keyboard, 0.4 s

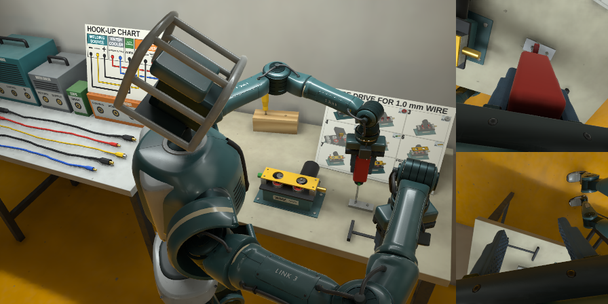R 307 742 543, 0 100 0, -99 0 -17, 69. L 347 870 935, 1 100 0, 97 -1 -25, 42. Base. Camera 1045, -5 63 77, 100 8 0

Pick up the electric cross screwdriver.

L> x17
